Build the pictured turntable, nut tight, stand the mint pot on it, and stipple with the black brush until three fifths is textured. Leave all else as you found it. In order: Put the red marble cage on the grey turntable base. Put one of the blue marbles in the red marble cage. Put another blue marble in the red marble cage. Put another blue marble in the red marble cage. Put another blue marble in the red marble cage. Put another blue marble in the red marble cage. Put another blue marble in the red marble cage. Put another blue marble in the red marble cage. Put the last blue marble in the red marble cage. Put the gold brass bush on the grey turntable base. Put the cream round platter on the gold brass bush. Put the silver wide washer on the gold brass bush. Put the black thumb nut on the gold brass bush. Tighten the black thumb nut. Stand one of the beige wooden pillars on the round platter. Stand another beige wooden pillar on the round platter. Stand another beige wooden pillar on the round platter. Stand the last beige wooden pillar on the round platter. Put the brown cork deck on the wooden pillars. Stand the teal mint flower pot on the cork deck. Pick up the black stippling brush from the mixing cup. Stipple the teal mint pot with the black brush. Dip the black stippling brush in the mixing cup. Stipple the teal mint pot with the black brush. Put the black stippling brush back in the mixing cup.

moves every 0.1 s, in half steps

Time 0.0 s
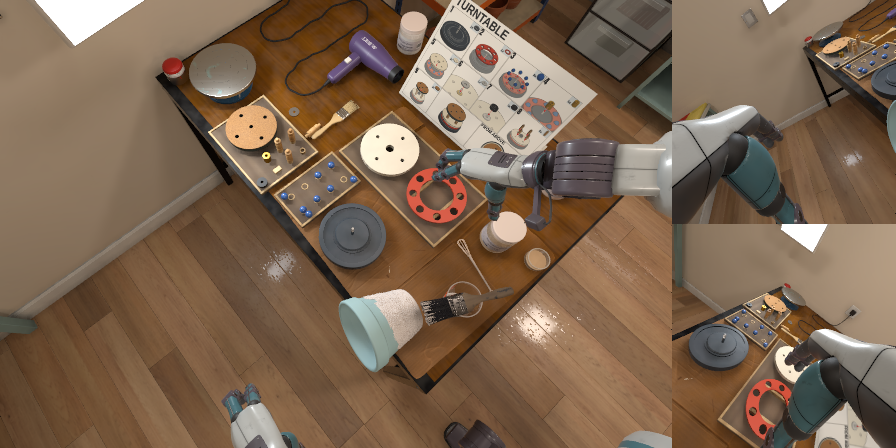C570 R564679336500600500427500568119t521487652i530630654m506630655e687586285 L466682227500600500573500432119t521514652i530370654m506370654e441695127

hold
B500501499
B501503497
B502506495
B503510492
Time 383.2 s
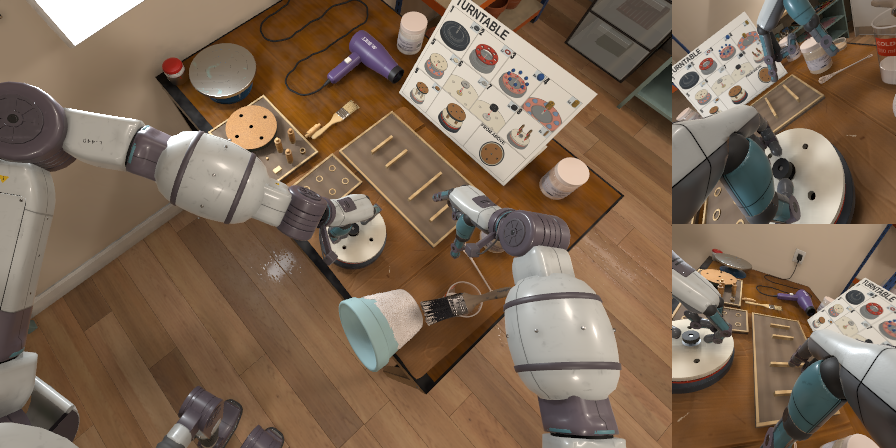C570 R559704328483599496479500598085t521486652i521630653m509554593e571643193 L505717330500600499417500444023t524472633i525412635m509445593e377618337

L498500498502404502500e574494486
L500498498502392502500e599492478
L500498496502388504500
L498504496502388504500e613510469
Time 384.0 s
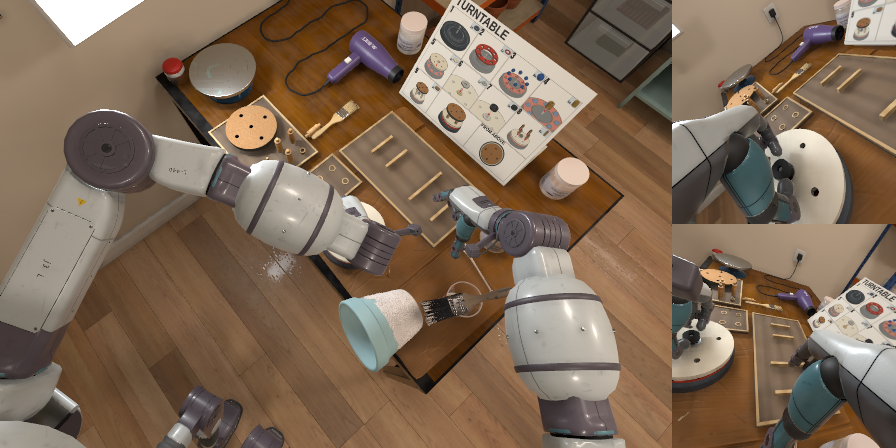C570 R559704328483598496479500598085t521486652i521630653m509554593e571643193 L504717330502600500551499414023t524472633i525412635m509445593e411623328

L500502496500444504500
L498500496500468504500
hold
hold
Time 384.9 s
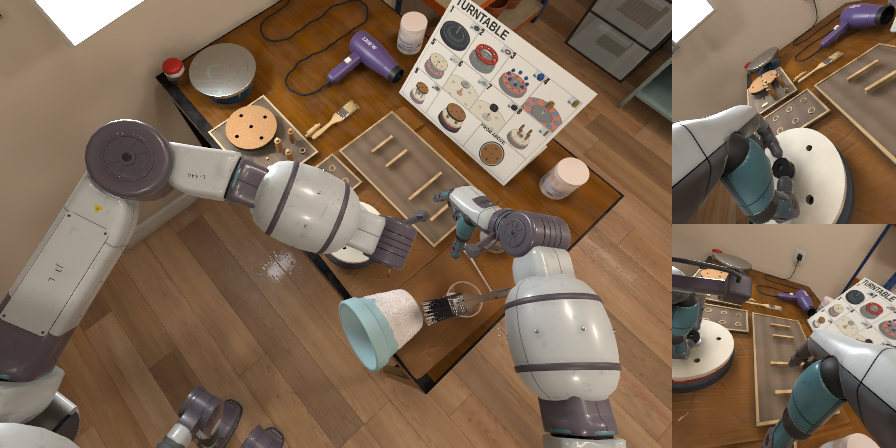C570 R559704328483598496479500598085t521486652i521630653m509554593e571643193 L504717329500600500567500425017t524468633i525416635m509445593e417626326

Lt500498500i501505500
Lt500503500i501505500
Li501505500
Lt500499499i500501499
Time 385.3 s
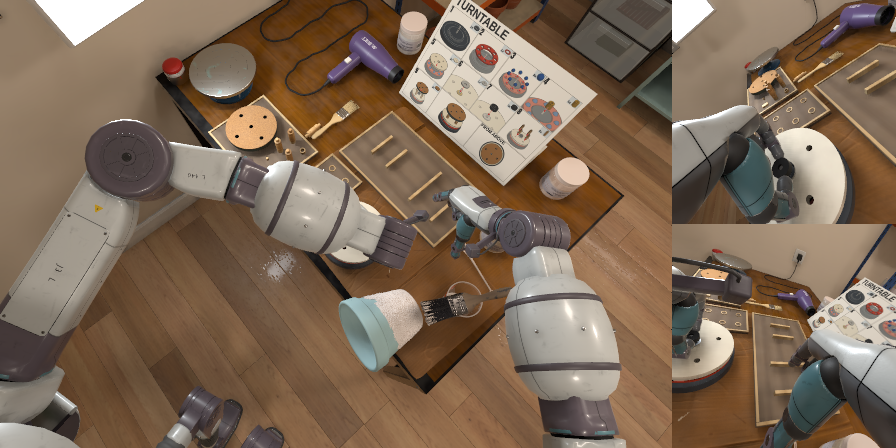C570 R559704328483599496479500598085t521486652i521630653m509554593e571643193 L504717329500600500567500425016t524469633i526420635m509445593e417626326

Lt500494498i500504498m500500497
Lt501491497i501506496m500501496
Lt500494498i501505498
Lt500494499i501507498m500500496
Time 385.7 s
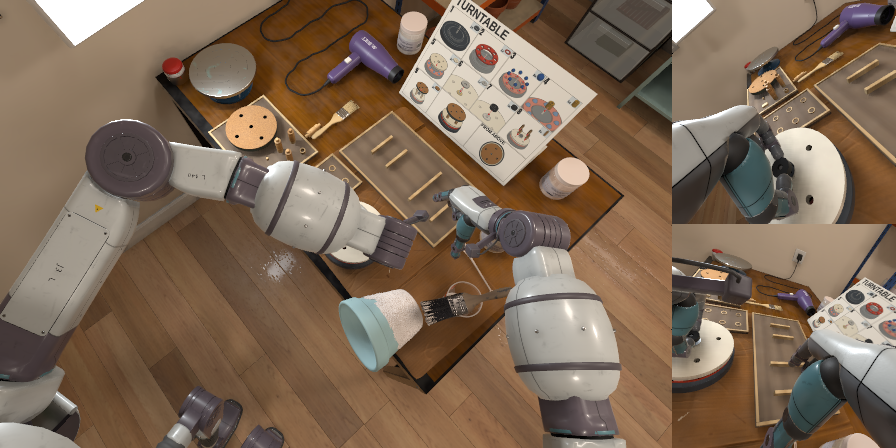C570 R559704328483598496479500598085t521486652i521630653m509554593e571643193 L504717329500600500567500425012t525466632i526421634m509446589e417626326

L500498500500506500500m500500496
L500500500500520500500t500494498m500500496
L500500502500540500500i501508497m500500496e476478507
L500500502500558500500m500500496
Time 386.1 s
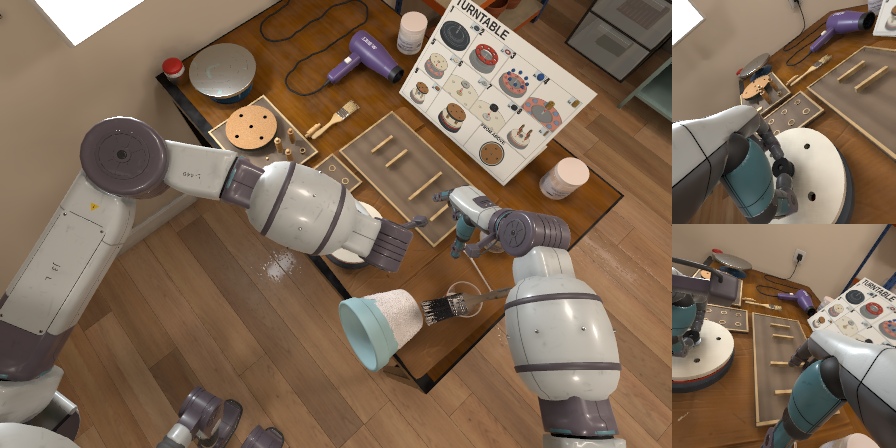C570 R559704328483598496479500598085t521486652i521630653m509554593e571643193 L504717329499600500556500417011t524465633i526421635m509446585e415624327

L500500504500574498500m500500496
L500500504500586498500t501493497i502509496m500500496e429474524
L500500504500592498500t501492497i502510496m500499497
L502500504500594498500e413484526
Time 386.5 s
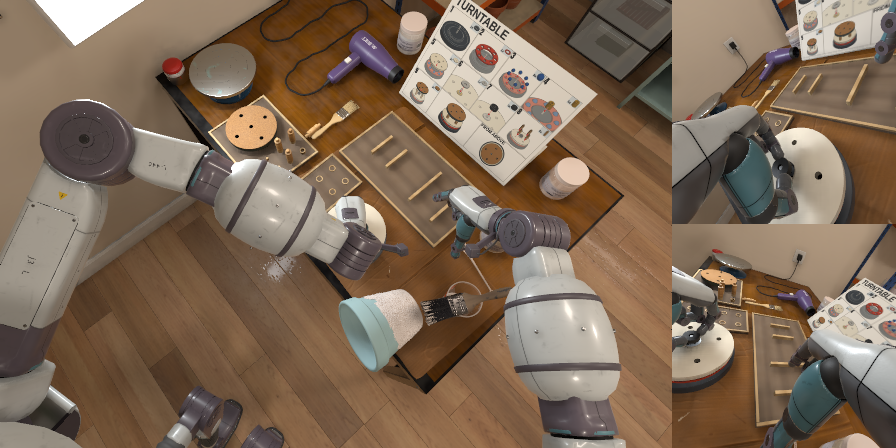C570 R559704328483599496479500598085t521486652i521630653m509554593e571643193 L504717329499600500502500400011t525465633i526421635m509445580e402619331

L502502504498596498500m500499499e407492526
L502502504498596498500t500492497
L502502504498594498500e409504522
L504502502498594498500
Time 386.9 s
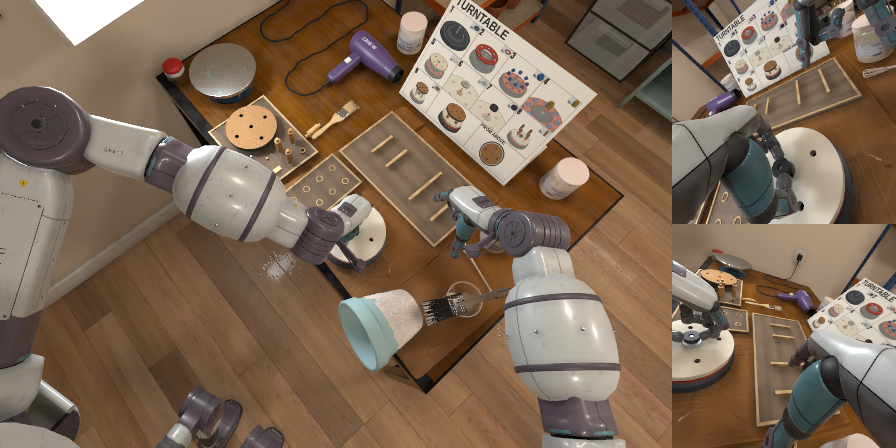C570 R559704328483599496479500598085t521486652i521630653m509554593e571643193 L504717330499600501440500420012t525465633i526421635m509444579e385618336

R502500500 L504500502498590498500e434498510
L504502502496578498500e460484501
L504502500496568498500
L504500500496562498500e486488498
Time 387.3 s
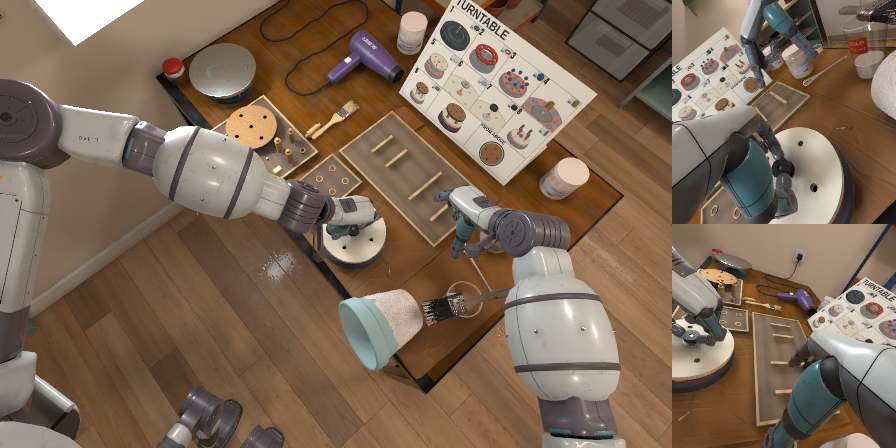C570 R559704328483599496479500598085t521486652i521630653m509554593e571643193 L505717330499600501407499464012t524465633i526421635m509444579e376616336

L504500502498556498500
L504500502498550500500
L504500502498548500500e490536510
L504500500498550500500
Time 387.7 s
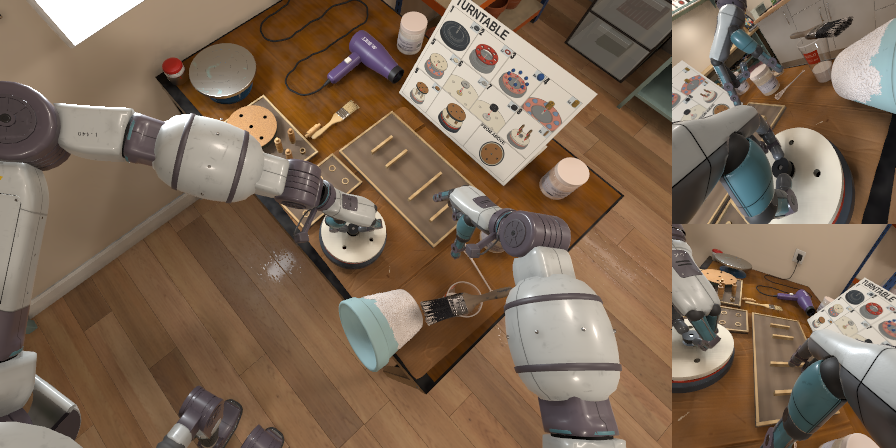C570 R559704328483599496479500598085t521486652i521630653m509554593e571643192 L505717330499600501400500496012t524465633i526421635m509444579e374619337

L504500500498552500500
L504500500496556500500e494594518
L504500498498560500500
L504500498498572500500e530582505
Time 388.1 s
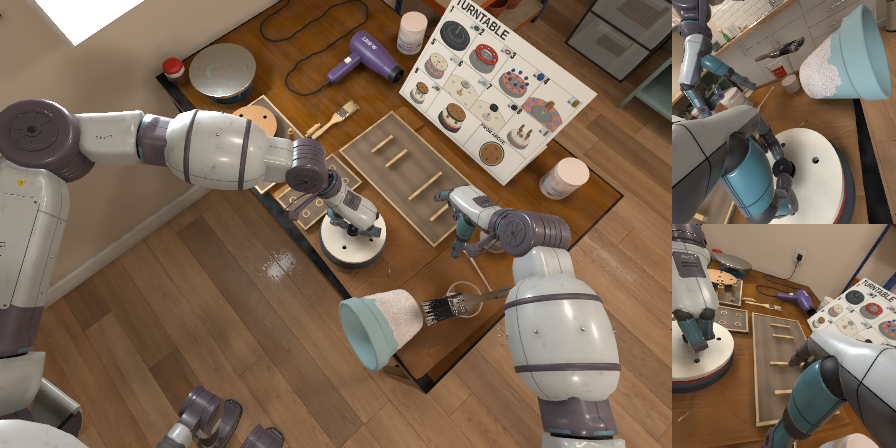C570 R559704328483599496479500598085t521486652i521630653m509554593e571643192 L505717330500600501408500538012t525465633i526421636m509444579e373635341

L504500496498582502500
L504500496498590502500e572562492
L502502496498592502500
L502502496498594502500e602530480
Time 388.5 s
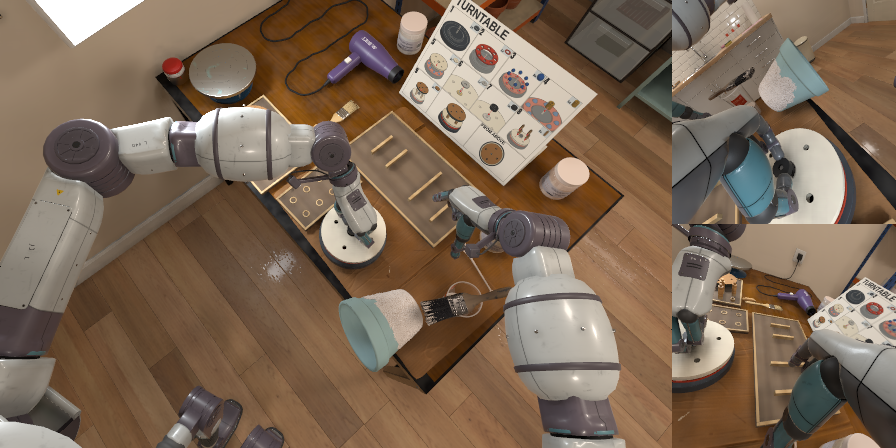C570 R559705328483599496479500598085t521486652i521630653m509554593e571643193 L506717329501600501445500584012t525465633i526421636m509444579e385648340

L502502496500596504500
L500500496500596504500e611506467
L500502496500594504500
L500502498502588504500e595494464
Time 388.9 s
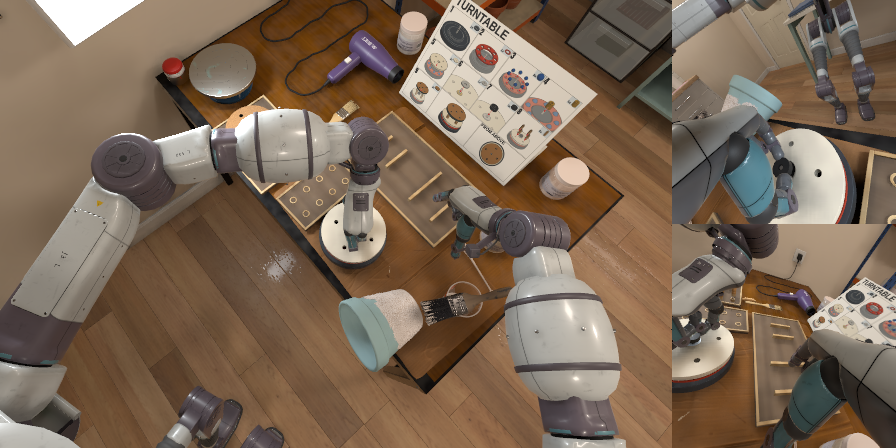C570 R559704328483598496479500598085t521486652i521630653m509554593e571643193 L506717329502600499508501600012t525465633i526421636m509444579e404651334

L498500498502580504500
L498500498502564506500
L500502500502546506500t500495498i501507496
L500502500502524504500t500498499i500503499
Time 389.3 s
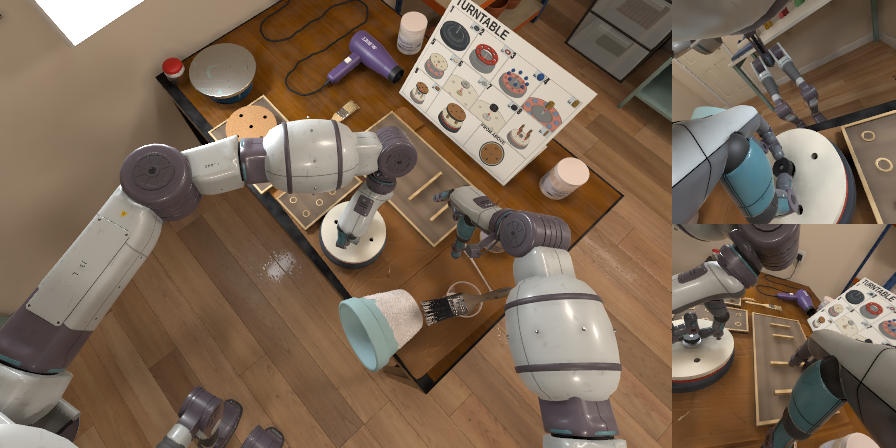C570 R560704328483598496479500598085t521486652i521630653m509554593e571643193 L505717328501600499552500586012t525465633i526421635m509444579e416650329

Lt500501500i500500501
L498502500502502502500i500499500
Lt500501500e504492500
Lt500501500i500499500
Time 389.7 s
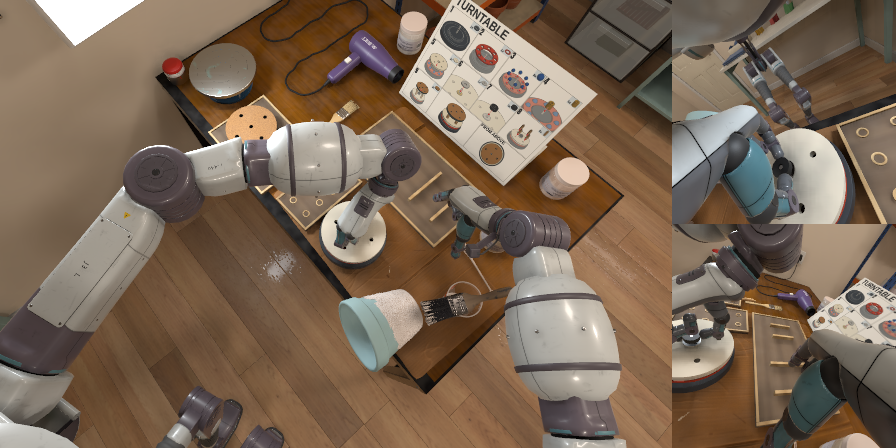C570 R559704328483599496479500598085t521486652i521630653m509554593e571643193 L505717329500600500555500583014t525466633i526419636m509444579e418650328

Lt500504500i500497500
Lt499508501i499492499m500501504
L500500500t499508500i499492499m500500507
Lt499503500i499495500m500500507
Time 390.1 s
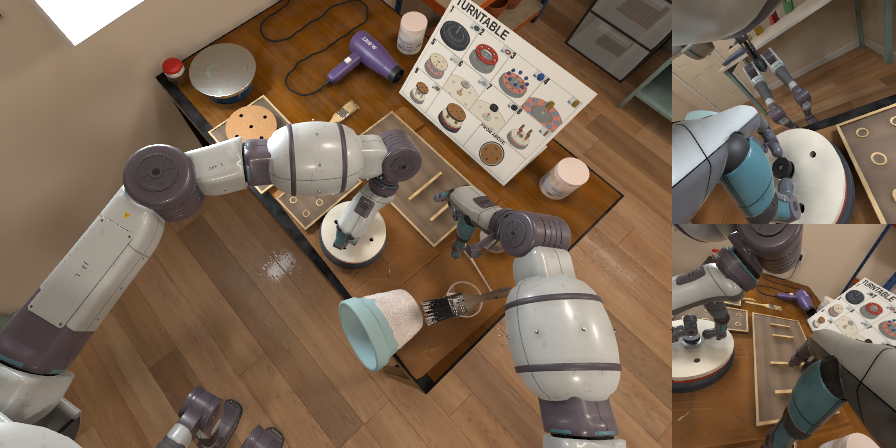C570 R559704328483599496479500598085t521486652i521630653m509554593e571643193 L505718329500600500555500583024t525473634i525413635m509445582e418649328

L500500500500496500500m500500508
L500500500500482500500t500498500m500500507
L500500500500464500500m500501506
L500500502500440500500t500499500e453506523
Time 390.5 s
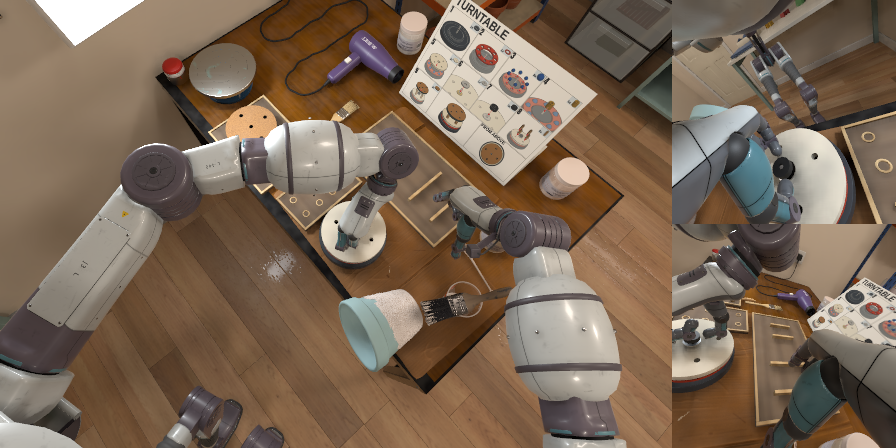C570 R560704328483598496479500598085t521486652i521630653m509554593e571643193 L505717328500600500545500589024t524473633i525411635m509445591e415650329

L500500504500420500500
L500500504500404498500e405502538
L500500504498394498500e387496539
L500496504498388496500
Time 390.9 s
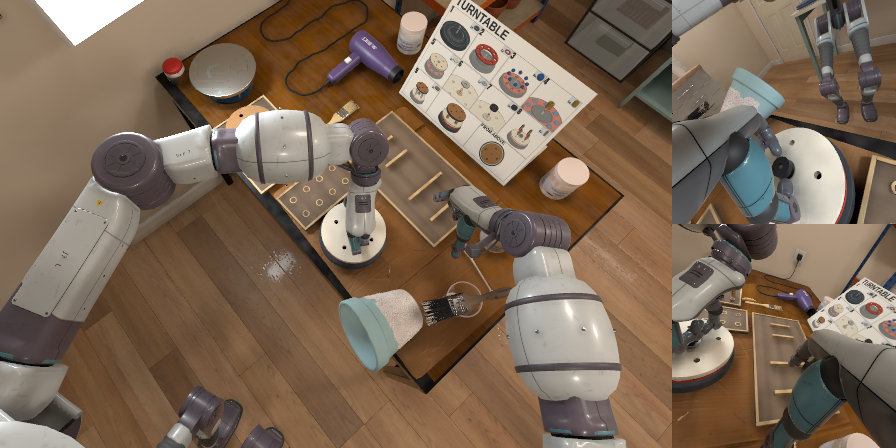C570 R560704328483598496479500598085t521486652i521630653m509554593e571643193 L506718329498600501484499599023t524472633i525411636m509446592e399650336

L498496502498388496500e377478531
L498498502500394496500
L498498502500400496500e406446512
L498498500500412494500
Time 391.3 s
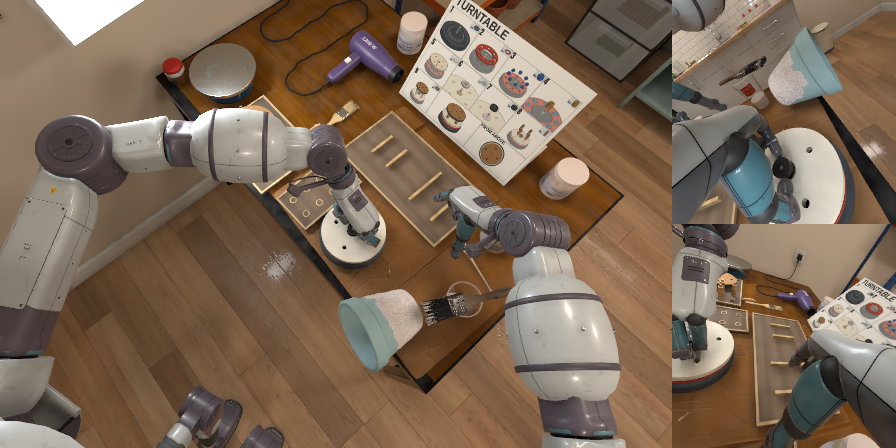C570 R559704328483598496479500598085t521486652i521630653m509554593e571643193 L506718330498600501422498562023t524472633i525411636m509446592e379643340

L498496500500426494500e452426499
L496500500500436496500
Re500502500 L498498502500438496500e492406486
L498496502500444498500
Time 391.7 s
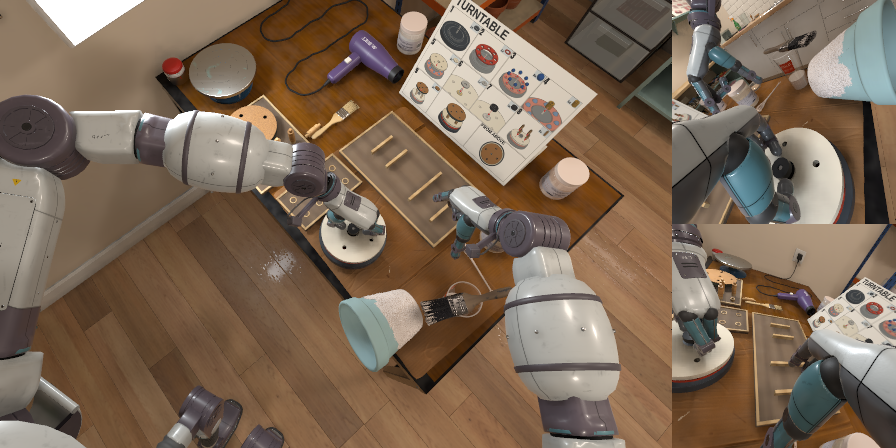C570 R559705328483598496479500598085t521486652i521630653m509554593e571643192 L505718330499600500403499523023t524472633i525411636m509446592e373627339

L498496498500450498500e523400473
L496502498500454500500e523422475
L498500500502454500500e512462488
L498502502502450500500e496512504
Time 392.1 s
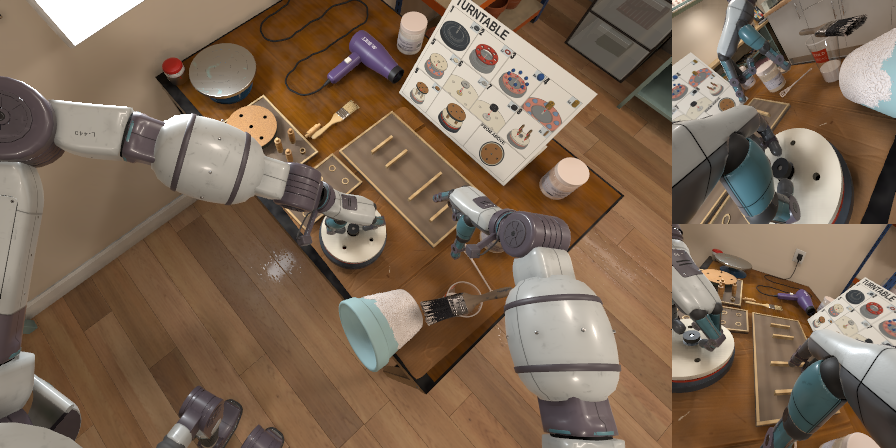C570 R560704328483598496479500598085t521486652i521630653m509554593e571644193 L505717330500600499401499484023t524472633i525411636m509446592e377613335

L498500502502440500500e492544514
L498502502502430500500
L500498502502422500500
L500500498502410500500e556504493
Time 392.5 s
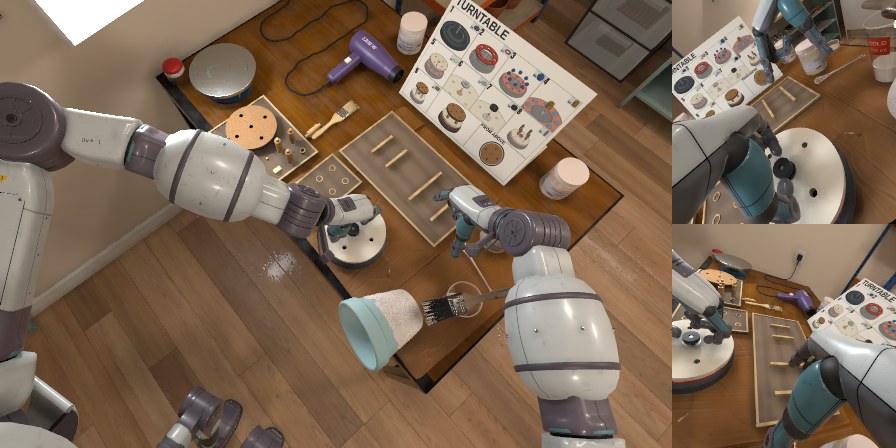C570 R559704328483599496479500598085t521486652i521630653m509554593e571643193 L504717330500600499419500442023t524472633i525411636m509446592e377619337

L500500496502400502500e582496484
Re500498500 L500500496502392502500e599494478
L498500498502388504500
L498498498502386504500e611508469
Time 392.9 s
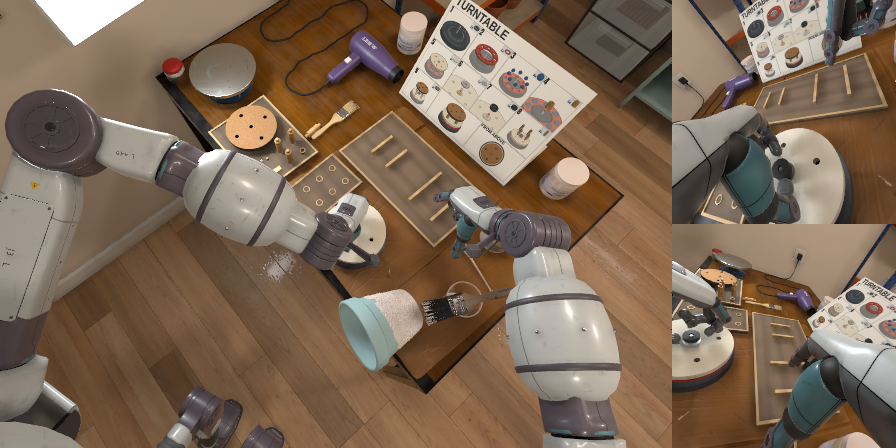C570 R560704328483599496479500598085t521486652i521630653m509554593e571643193 L504717330502600499478499403023t524472633i525411636m509446592e394619334

L498504494502390504500
L500502494502398506500e597522468
L500500494500408506500
L500500496500428504500
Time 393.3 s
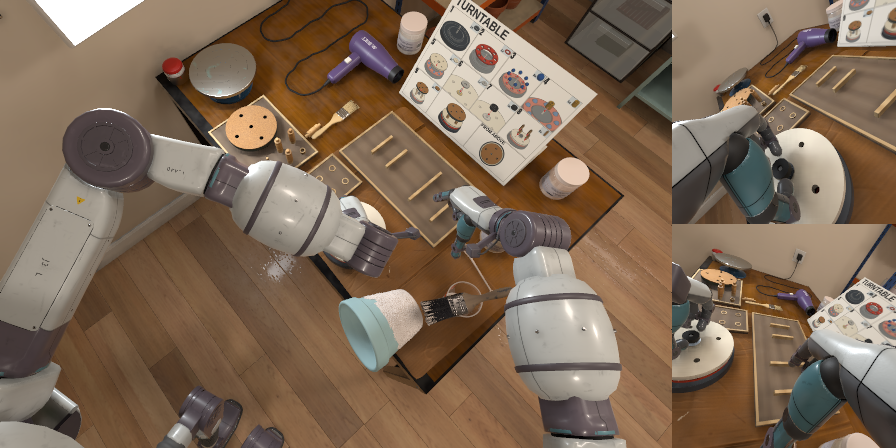C570 R560704328483598496479500598085t521486652i521630653m509554593e571643193 L504717330502600500540499408023t524472633i525411636m509446592e411624328

L500502496500448504500e544520483
Re500500500 L500502498498472504500
hold
hold
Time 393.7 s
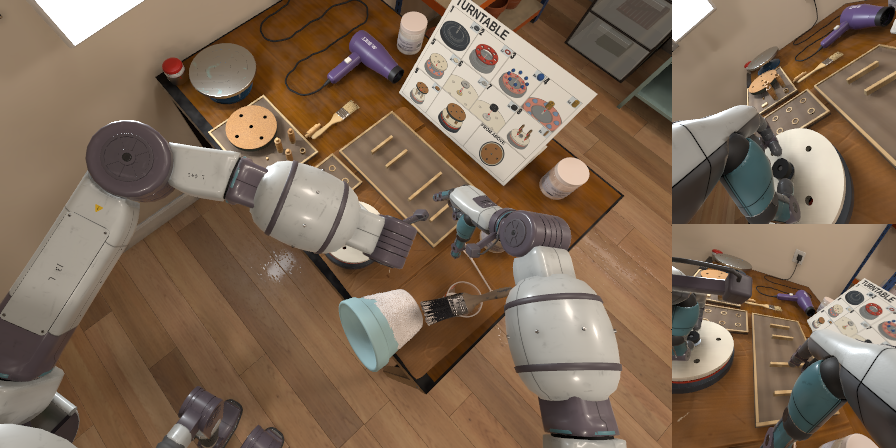C570 R559705327483598496479501598085t521486652i521630653m509554593e571643193 L504718329500600500567500426023t524472633i525411636m509446592e416628327

L502496500
hold
hold
Lt500498500i500503500
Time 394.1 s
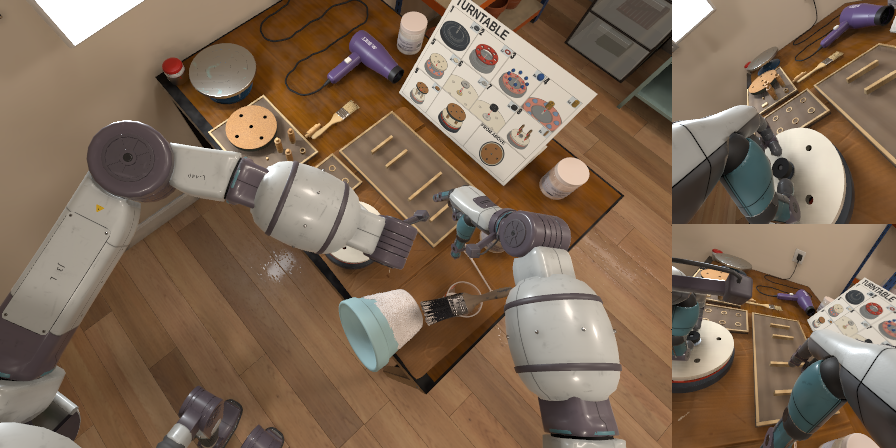C570 R559704328483599496479500598085t521486652i521630653m509554593e571643193 L504717329500600500567500425023t524472633i525411636m509446592e417627327

Lt500495500i501505500
Li501505500
Li501505500
Lt500498500i501505500
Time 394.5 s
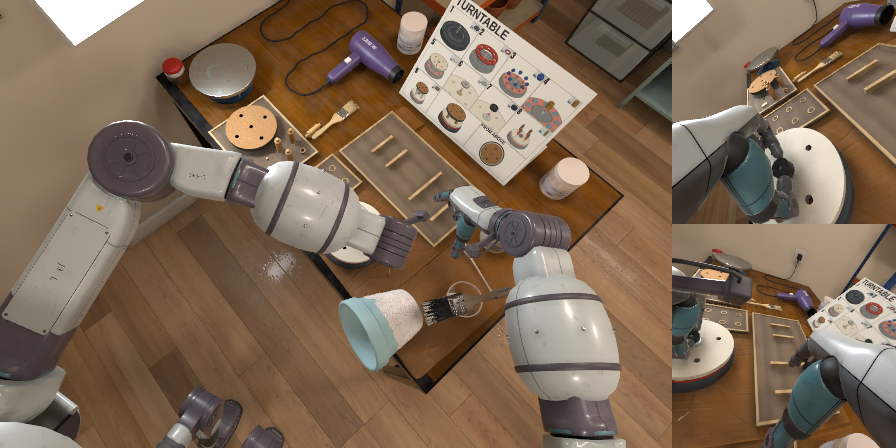C570 R559704328483598496479500598085t521486652i521630653m509554593e571643193 L504717329500600500567500425016t524468633i526417635m509446592e417628327

Li500505500
Lt500498500i500505500
Lt500500499i500502499
Lt500496498i501505497m500500497
Lt501492497i502508496m500501496
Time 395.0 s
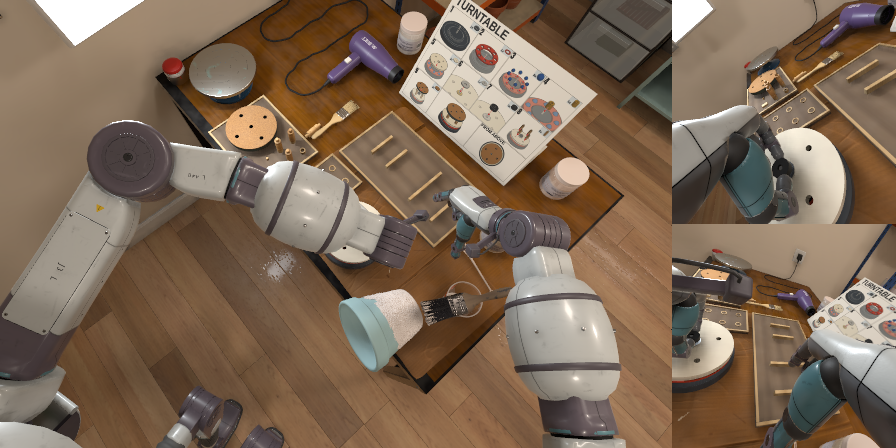C570 R559704328483598496479500598085t521486652i521630653m509554593e571643193 L504717329500600500567500425013t524467633i526420635m509446592e416627327

L500500500502504500500e500490498
L500500500502516500500t501491497i502510496m500500496
L500498500500532500500m500500496
L500498502500552500500m500500496
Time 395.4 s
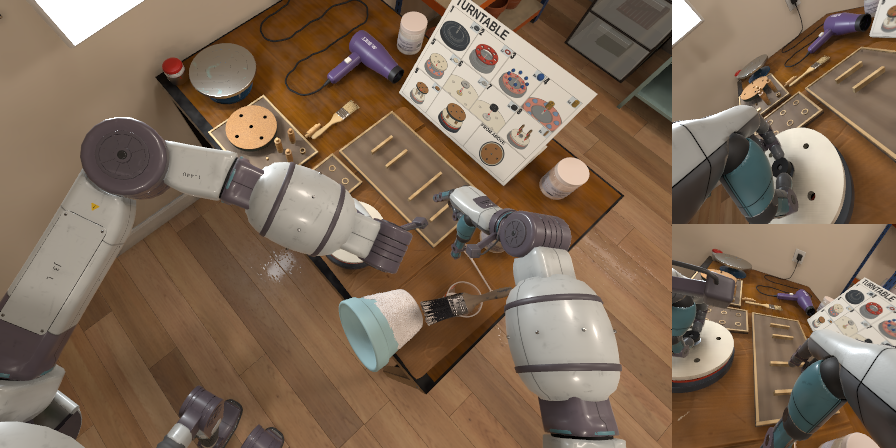C570 R560704328483598496479500598085t521486652i521630653m509554593e571643192 L504717329500600500555500416011t525465633i527421635m509446586e415626327

L500500504500570500500m500500496e448472517
L500500506500584498500m500500496
L500500506500590498500e423472524
L500500506500594498500i501510496m500499497
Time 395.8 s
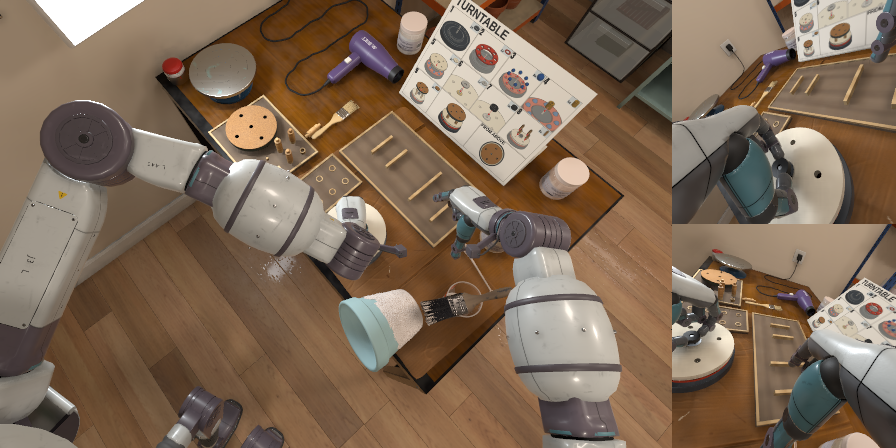C570 R559704328483599496479500598085t521486652i521630653m509554593e571643193 L504717329499600500500500400011t525465633i527421635m509446582e404621331

L500498506498596498500e405486526
L502498506498596498500
L502498506498596498500t500492497m500498498e407500522
L502500504498596498500
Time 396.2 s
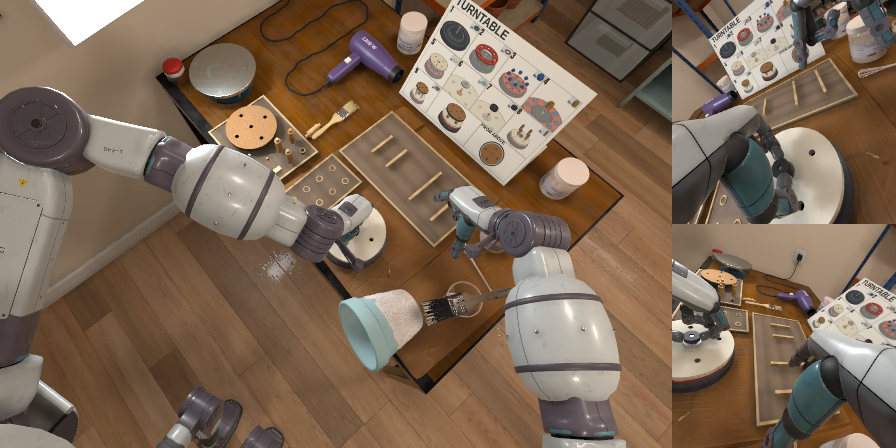C570 R559704328483599496479500598085t521486652i521630653m509554593e571643193 L505717330499600500438499422012t525465633i526421636m509444579e386619336

L502500504498592498500e428502512
L502502504498582498500e452488503
L502502504498570498500e472476497
L502498504498562498500
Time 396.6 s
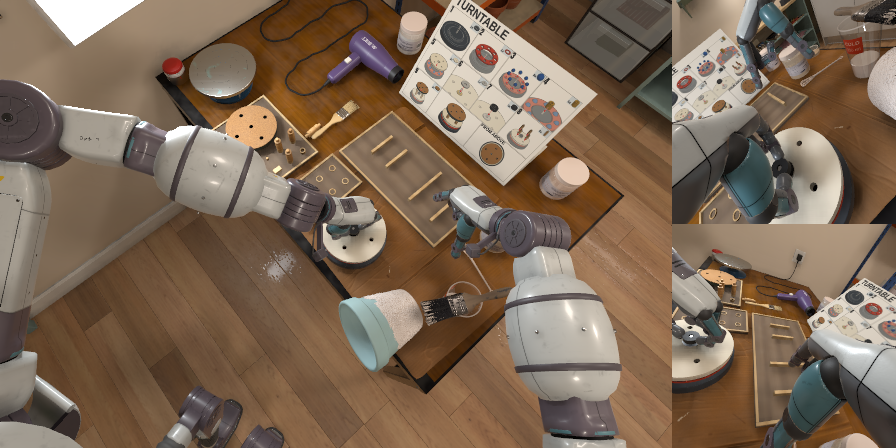C570 R560704328483599496479500598085t521486652i521630653m509554593e571643193 L505718330499600501406499466012t525465633i526421635m509444578e377617336

L502498504496556498500
L504498504496552498500
L504500504498550498500e490532510
L504500502498552498500
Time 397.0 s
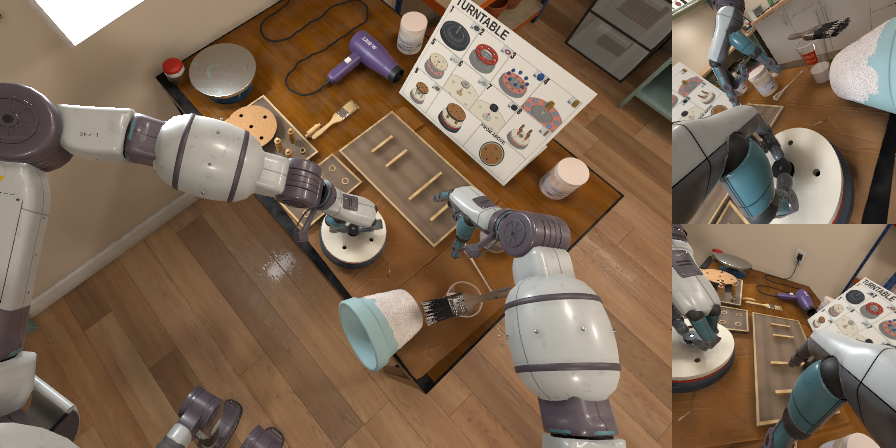C570 R559704328483599496479500598085t521486652i521630653m509554593e571643193 L505717330499600501400499503012t525465633i526421636m509444578e374620338

L504500502498554498500
L502502502498558500500e494592516
L504500502498562500500
L504500500498572500500e528586507
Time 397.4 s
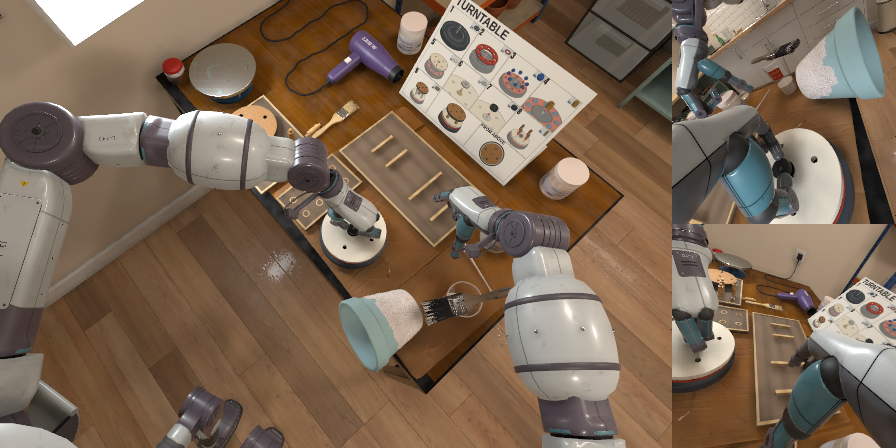C570 R559705328483599496479500598085t521486652i521630653m509554593e571643193 L505717330500600501410500543012t526465633i526421636m509444578e373635340

L504500500498580500500
L504502500498588502500e572562492
L504500500498592502500
L504500498498596502500e602530480
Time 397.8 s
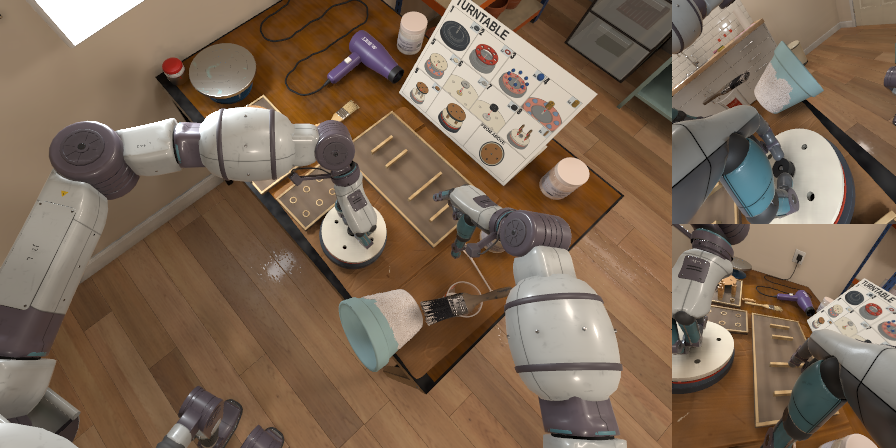C570 R559704328483599496479500598085t521486652i521630653m509554593e571642193 L506717329501600501444500583012t526465633i526421636m509444578e385648340

L502502498498596502500
L502502498500596504500e611506467
L502502498500594504500
L502500496500590504500e601492462
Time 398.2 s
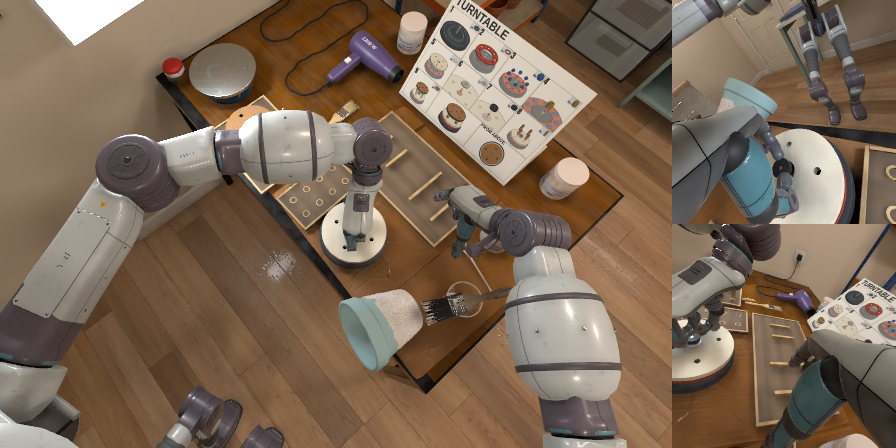C570 R559704328483599496479500598085t521486652i521630653m509554593e571643193 L505717329502600500514500599012t526465633i526421636m509444578e404651334

L502502496500580504500
L502500496502564504500
L500500496502548504500t499494498i502509496
L500502496500528504500t499498499i500503499e528492485
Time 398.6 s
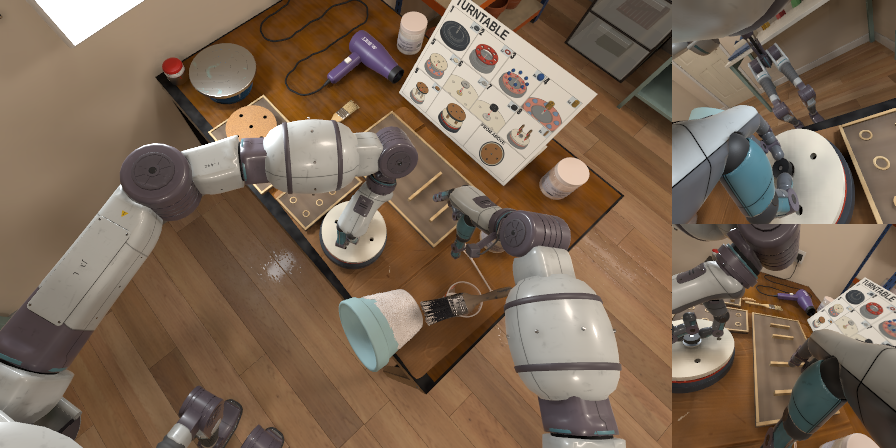C570 R559704328483598496479500598085t521486652i521630653m509554593e571643193 L505717329501600500553500585012t526465633i526421636m509444578e416650329

Lt500501500i500499500
L502502498500502502500
Lt500501500i500499500
Lt500501500i500499500
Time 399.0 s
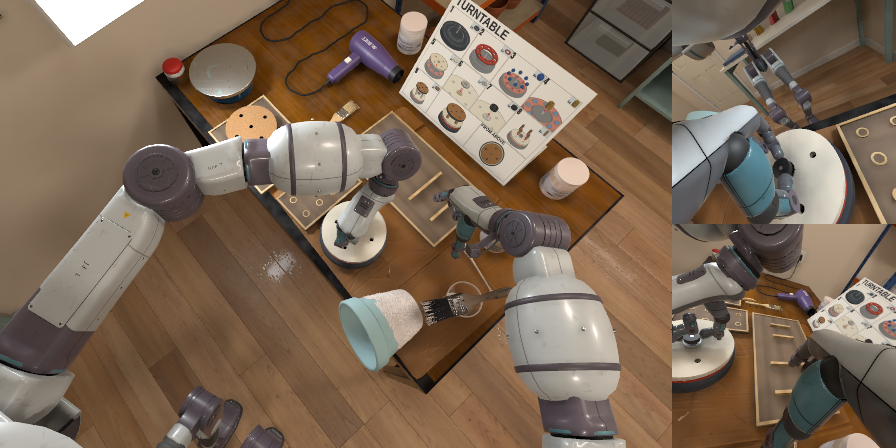C570 R559704328483599496479500598085t521486652i521630653m509554593e571643193 L505717329500600500555500584014t526467633i526419636m509444578e418649328

Lt499503500i499497500
L500502498t499507500i499492499m500501504
Lt498509500i499492499m500501507
Lt498505500i499495499m500500507
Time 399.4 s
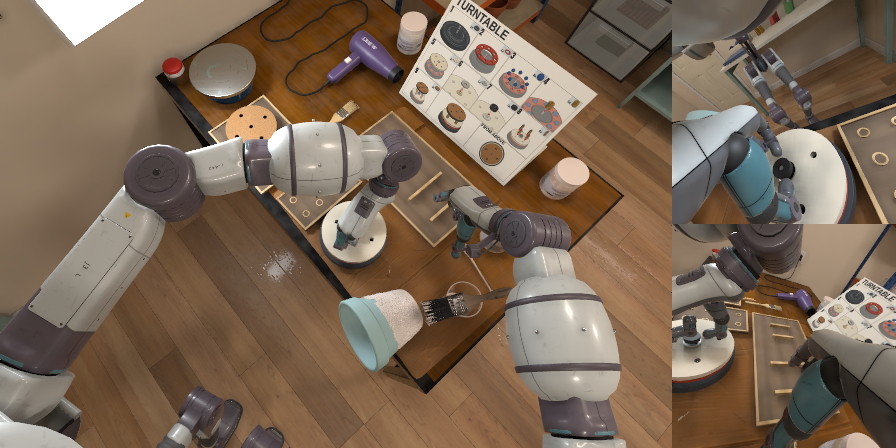C570 R560704328483598496479500598085t521486652i521630653m509554593e571643192 L505718328500600500555500584023t525473633i525413635m509445582e418649328

L500500500500498500500t499500500m500500507
L500500500500484500500t500497500m500500507
L500500500500466500500m500501506
L500500504500442500500m500501504e454506521
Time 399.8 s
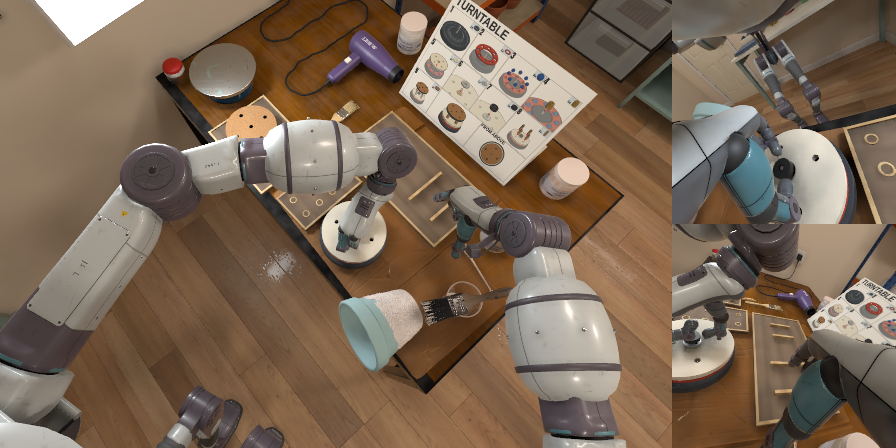C570 R560704328483598496479500598085t521486652i521630653m509554593e571643193 L505718328500600500541500591024t524473633i525411635m509445591e416650329

L500500504500422500500
L502498504500404500500e409502536
L500500502500394498500e389498541
L500498504500388496500
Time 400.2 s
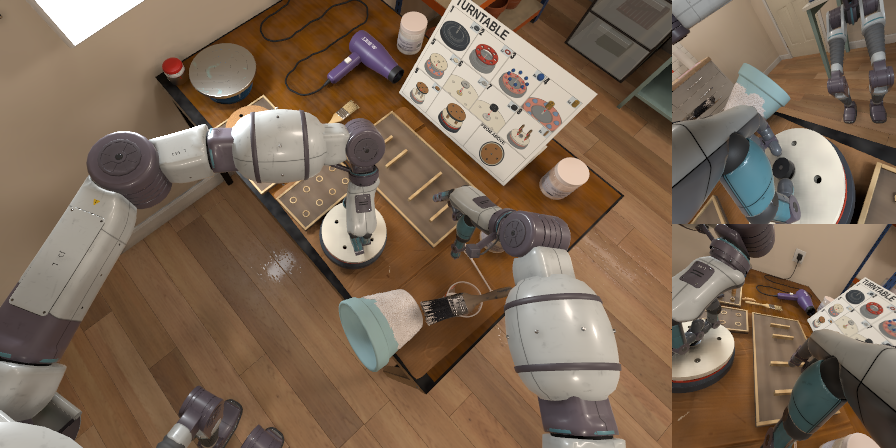C570 R560704328483598496479500598085t521486652i521630653m509554593e571643193 L506718329498600501476498597023t525472633i525411635m509446592e400650336

L498496504498388496500e375480531
L498496504498394496500
L498496504498400496500e406448514
L498500500500412494500
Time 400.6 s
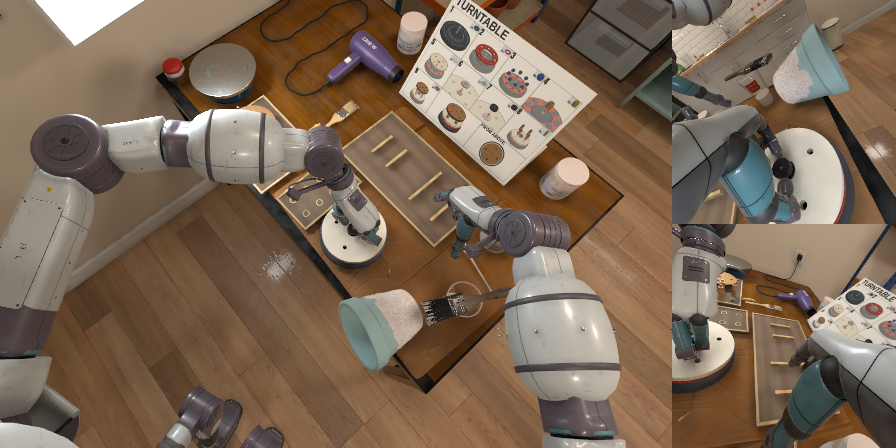C570 R559704328483598496479500598085t521486652i521630653m509554593e571643193 L506718330498600500418498557023t525472633i525411635m509446592e380644340

L498498500500426494500e450430501
L498500500500436496500
L498500500500438498500
L498498500500444498500e506404482
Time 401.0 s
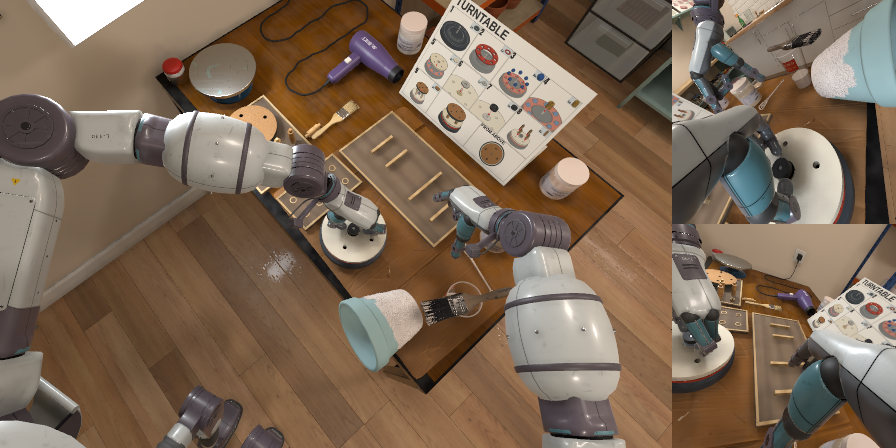C570 R559704328483598496479500598085t521486652i521630653m509554593e571643192 L506718330499600499401499515023t525472633i525411635m509446592e373629340

L498498500502450498500
L498498500502452498500e521416475
L496504498502452500500e512462488
L496502500500450500500e496506502
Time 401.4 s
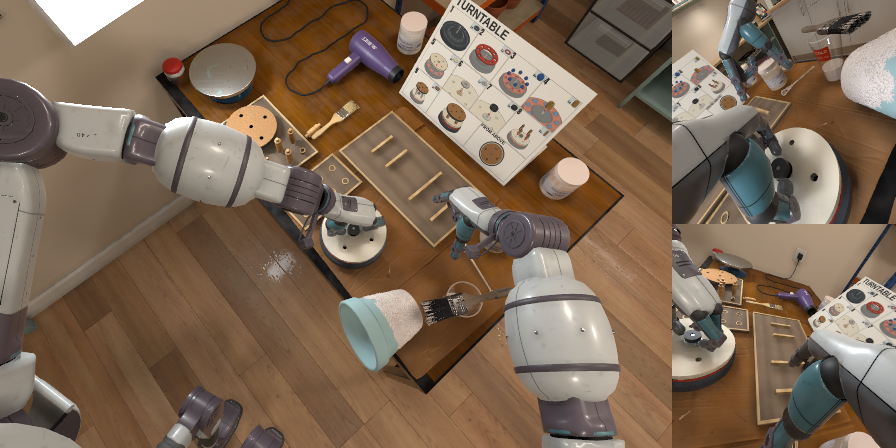C570 R560705327483598496479500598085t521486652i521630653m509554593e571644193 L505718329499600499402499481023t525472633i525411635m509446592e376614336

L498498504502440500500e490538512
L496502502502432500500
L500500502502424500500
L502498500502412500500e552506495
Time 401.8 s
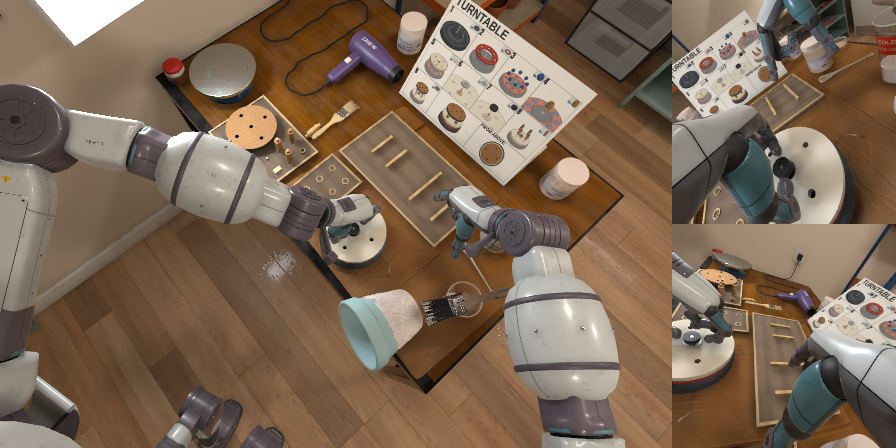C570 R559704328483599496479500598085t521486652i521630653m509554593e571643193 L505718330500600499422500438023t525472633i525411635m509446592e377620337

L500500498502400502500e582500486
L498502498502392502500e598496480
L498502498502388504500
L500500498502388504500e613508469
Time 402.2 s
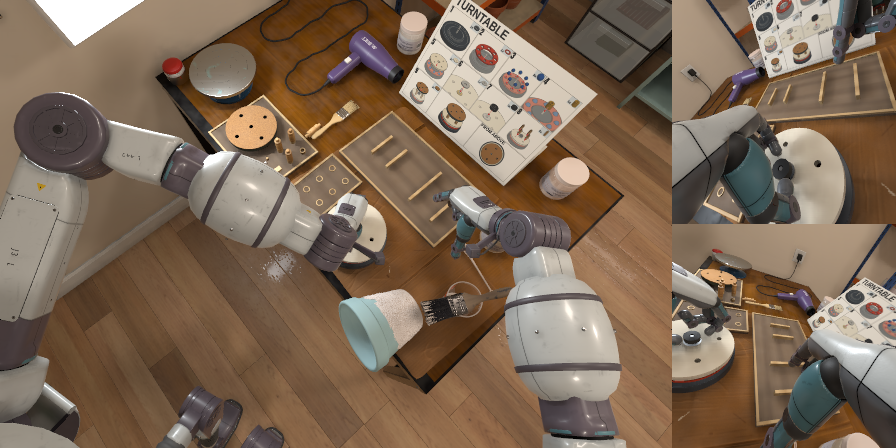C570 R560704328483598496479500598085t521486652i521630653m509554593e571643193 L504718330502600498486499401023t525472633i525411635m509446592e393621334

L498502496502390506500
L500502494502396506500e599522468
L500502494500406506500
L500500496500426504500
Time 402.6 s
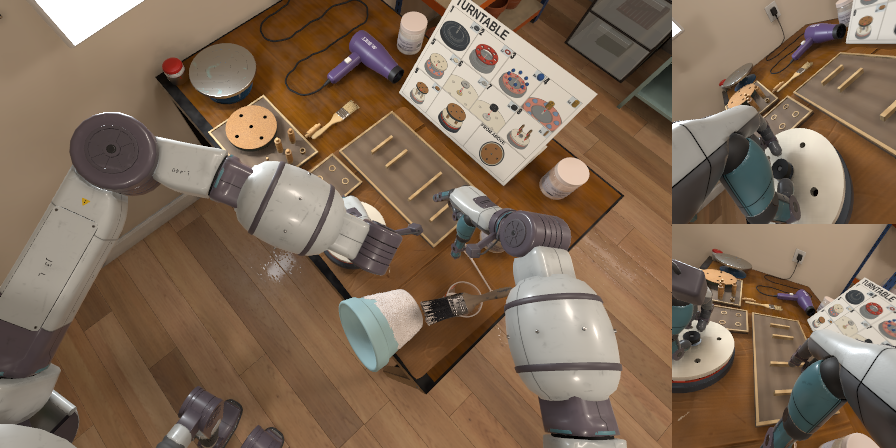C570 R560704328483599496479500598085t521486652i521630653m509554593e570642193 L504718330502600500552499415023t525472633i525411635m509446592e411626329

L498500496500446504500e546520483
L498500496500472504500
L500500496500490504500
hold
